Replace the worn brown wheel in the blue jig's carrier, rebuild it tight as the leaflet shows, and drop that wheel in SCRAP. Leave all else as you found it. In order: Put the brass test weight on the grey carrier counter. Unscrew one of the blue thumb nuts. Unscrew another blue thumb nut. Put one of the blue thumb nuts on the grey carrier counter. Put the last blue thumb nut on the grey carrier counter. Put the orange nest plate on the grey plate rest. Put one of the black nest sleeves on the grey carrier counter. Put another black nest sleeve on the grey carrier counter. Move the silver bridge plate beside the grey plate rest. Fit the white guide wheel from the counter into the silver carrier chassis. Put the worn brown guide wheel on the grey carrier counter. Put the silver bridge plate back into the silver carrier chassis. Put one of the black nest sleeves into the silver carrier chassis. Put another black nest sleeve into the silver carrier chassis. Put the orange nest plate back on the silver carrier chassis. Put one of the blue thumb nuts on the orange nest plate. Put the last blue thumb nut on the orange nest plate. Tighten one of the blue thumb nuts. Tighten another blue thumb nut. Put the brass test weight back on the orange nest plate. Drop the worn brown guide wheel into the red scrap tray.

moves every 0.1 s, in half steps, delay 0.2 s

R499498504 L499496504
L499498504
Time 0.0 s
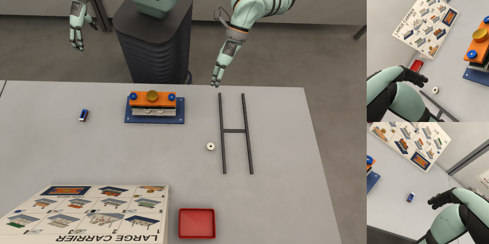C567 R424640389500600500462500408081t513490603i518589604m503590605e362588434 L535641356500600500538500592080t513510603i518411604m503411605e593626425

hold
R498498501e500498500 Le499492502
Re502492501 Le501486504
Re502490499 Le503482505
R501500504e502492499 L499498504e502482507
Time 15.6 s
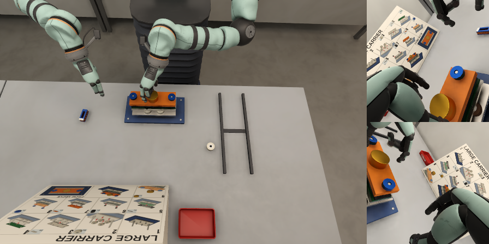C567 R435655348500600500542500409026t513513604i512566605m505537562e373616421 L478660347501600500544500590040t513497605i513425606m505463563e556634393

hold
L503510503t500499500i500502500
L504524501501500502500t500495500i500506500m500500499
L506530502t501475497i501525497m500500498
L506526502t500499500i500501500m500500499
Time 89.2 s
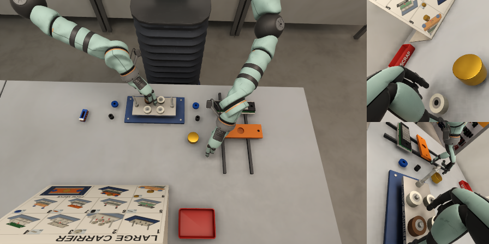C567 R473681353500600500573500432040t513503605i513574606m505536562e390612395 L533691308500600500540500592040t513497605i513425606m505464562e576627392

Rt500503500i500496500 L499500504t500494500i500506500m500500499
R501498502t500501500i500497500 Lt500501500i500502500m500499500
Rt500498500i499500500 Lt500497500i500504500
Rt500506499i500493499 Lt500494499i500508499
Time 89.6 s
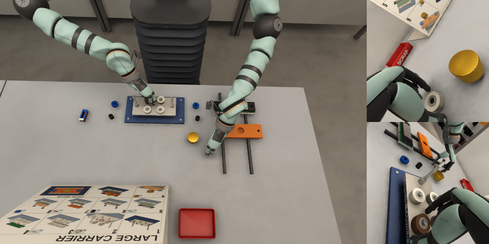C567 R472683353500600500573500432028t512511605i513568606m505536562e391613395 L533693308500600500540500592028t513489605i513432605m505464562e575628392

Rt500501500i500499500 Lt501482497i501518497m500500497
Rt500504500i500494500 Lt500497500i500503500m500501500
Rt500504500i500495500 Lt500497501i500502501m500500501
Lt500501500
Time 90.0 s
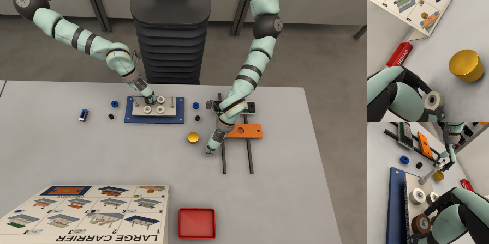C567 R473683353500600500573500432024t513513605i513564605m505536562e391614396 L533693308500600500540500592015t513481604i513443604m505463561e575628392

Rt500505500i500494500 Lt500494499i500507499m500500499
Rt500504500i500495500 Lt501489497i501511497m500500497
Rt500504500i500495500
Rt500502499i500497499 Lt501489498i501510498m500500497
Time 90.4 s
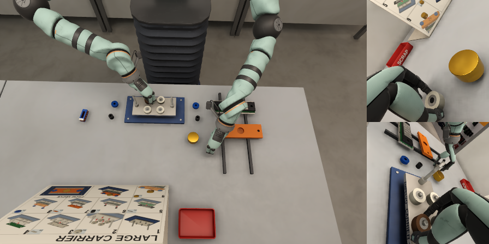C567 R473683353500600500573500432017t513518605i513558606m505536562e391614396 L533693308500600500540500592015t513481604i513443605m505463562e575628392

Rt501506499i501493498m500500499 Lm500500497
Rt501511498i502490497m500500497
Ri502490497 Lm500500497
R499486502t500512497i501489497m500500497 L499486502
R499468502m500500497 L499466502
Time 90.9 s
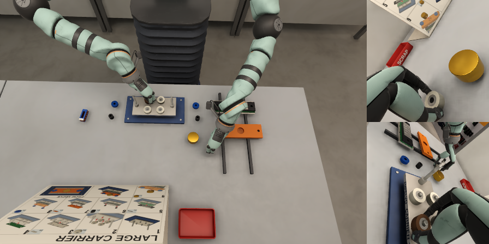C567 R473683353500600500573500432015t513519604i513556605m505537561e391614396 L533693308500600500540500592014t513480604i513443605m505463557e575628392

R501448502t501511497 L499440504500506500500m500500498
R501430502t501511498m500500497e488452484 L498416506500518500500
R499424504 L486402513500530500500
R499426502 L466394526500540500500t500490498m500499499
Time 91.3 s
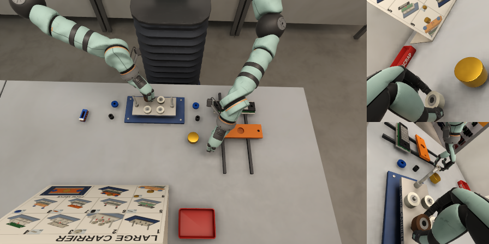C567 R473676353500600500573500431014t512519604i513556605m505537557e390610395 L533686308500600500541500591014t513480604i513443605m505463555e579626392

R487438493m500500498 L450404539502546501500
R466452479500502500500 L443428545502550501500
R442466462500510500500 L440452546502554501500
R419478447500522500500m500501499 L441466544502558501500
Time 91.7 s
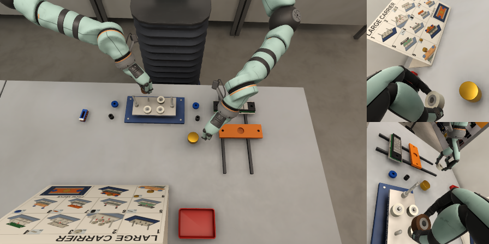C567 R471661352499600500573500431014t512519604i512556605m505537555e387599392 L527665313501600499565500576014t512480604i513443605m505463553e585618389

R407490438500528500500 L440478546501560502500
R403500435500526500500 L433482550501560502500
R407516438500526500500 L427488557502562501500
R415540445500526500500 L419492563500562500500
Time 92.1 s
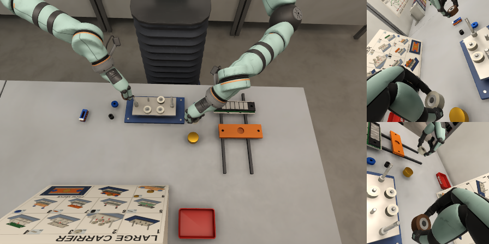C567 R455657341500600500562500422015t512519604i512556605m505537553e380592397 L514658323500600499591500542014t512480604i513443605m505462553e583615386

R429566454500522500500 L419496563500560500500
R450590468498516501500 L425498557502560501500
R472600482498512501500 L435500549502560501500
R487596493498508501500 L445500543502560501500
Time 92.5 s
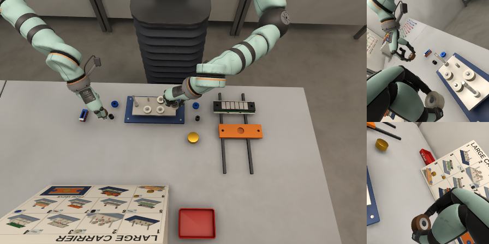C567 R436666328501600501547501412015t512519604i512556605m505538553e379595399 L497656335501600499600499497014t512480604i513443605m505462553e572615382

R498576499498504501500 L446504546500552500500
R503552503 L439508552499538502500
R505532505 L441516551500524500500
R505522505 L457526538500516500500
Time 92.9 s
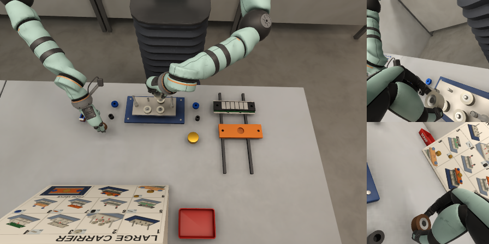C567 R431686325500600500541500409015t512519604i512556605m505538553e384607399 L483658345500600500589500454014t512480604i513443605m505462553e558614379

R505514503 L476540521500510500500
L494558509
L501560502499502502500
L504548501
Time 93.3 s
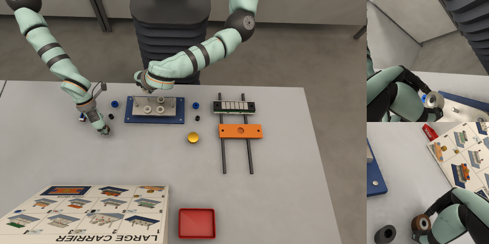C567 R431693325500600500541500409015t512519604i512556605m505538553e386611399 L472664353500600500581500441014t512480604i513443605m505462553e548617381

L503530503
L501510502
L501500502
hold
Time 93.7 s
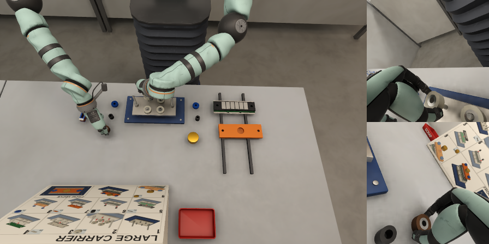C567 R432693325500600500541500409015t512519604i512556605m505538553e386611399 L472676353500600500580500441014t512480604i513443605m505462553e544621384

hold
hold
hold
L503496503
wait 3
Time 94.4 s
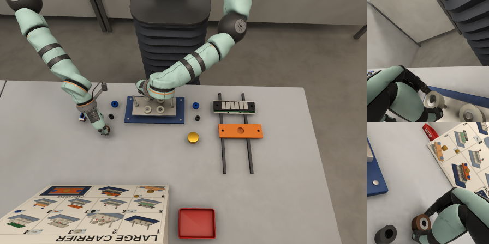C567 R432693325500600500541500409015t512519604i512556605m505538553e386611399 L472676353500600500581500441014t512480604i513443605m505462553e544621384

L502500501500498500500
L502506499
L502508501
L502506501
L504504501
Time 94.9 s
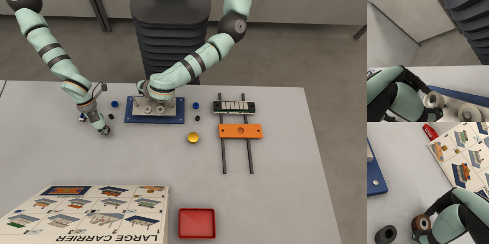C567 R432693325500600500541500409015t512519604i512556605m505538553e386611399 L472677353500600500581500441014t512480604i513443605m505462553e544622384

L503506503
L504508501t502491498i501511497m500500499
L504506501
L503506503
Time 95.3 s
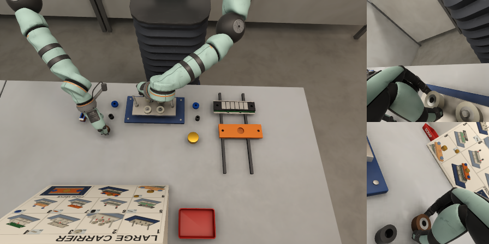C567 R432693325500600500541500409015t512519604i512556605m505538553e386611399 L472679353500600500581500441014t512479604i513443605m505462553e543622385

L503506503
L504506501
L504506501
hold
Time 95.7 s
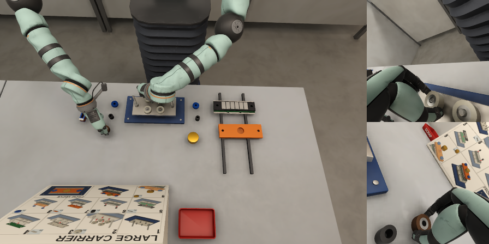C567 R432693325500600500541500409015t512519604i512556605m505538553e386611399 L472681353500600500581500441014t513479604i512443605m505462552e542623385

hold
L503498503
hold
Rt501509498i502492498 Lt500493499i502509498
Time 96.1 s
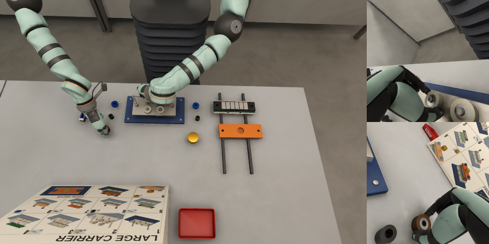C567 R432693325500600500541500409015t512519604i512556605m505538553e386611399 L472682353500600500581500441014t513479604i512442605m505462552e542623385

Rt500503499i500497499 Lt500497499i501503499
Rt500499500i500501500 Lt500501500i500499500
Rt500499500
Rt500498500i500502500 Lt501502500i500499500
